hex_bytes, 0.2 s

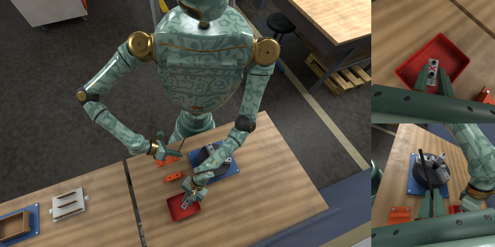R -44 873 273, 84 54 -3, 35 -60 -72, 4. L -2 980 68, -36 79 -50, -81 0 58, 21. Base. Camera 1029, -1 89 45, 100 1 0

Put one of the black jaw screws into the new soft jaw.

800800800800800800FFF7ED7FE825800800800D01800800800
